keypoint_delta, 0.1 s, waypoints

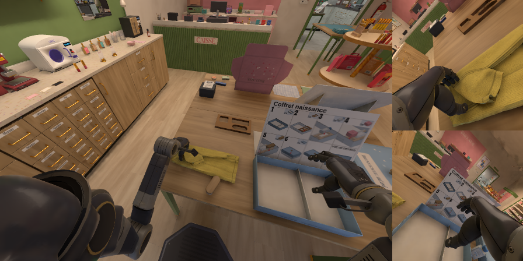R 383 406 181, 9 94 33, 25 -34 91, 86, tips 15 -3 124, 21 98 125, 4 97 125, -12 98 122, -28 98 106. L -66 602 386, 0 100 1, -27 1 -96, 63, tips 15 -8 124, 21 -85 125, 4 -86 125, -13 -86 121, -28 -88 109. Base. Head 14 48. Camera 620, 0 74 67, 100 0 0

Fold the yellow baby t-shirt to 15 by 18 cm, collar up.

R500499500499502495502500504t500500500i500499500m500500500r500500500l500500500 L500502501490499470509501526t500519499i500481499m500481500r500485500l500487495 B500501500
